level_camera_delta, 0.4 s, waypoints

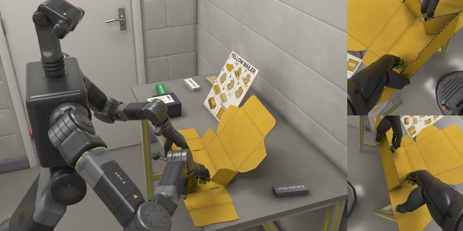R 36 956 1097, 0 100 0, 50 0 87, 80, tips 15 -1 124, 21 95 125, 4 95 125, -12 95 122, -28 96 107. L -35 973 1294, -24 97 -1, -97 -24 -1, 44, tips 17 -38 123, 20 -97 126, 2 -96 125, -12 -98 121, -28 -97 106. Base. Camera 1802, -1 51 86, 100 3 0

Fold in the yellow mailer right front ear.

R478500521500497500501t500500500i500500500m500500500r500500500l500500500 L497508500500501504485t499496499i501501500m501499500r500500500l500499500 B500500500
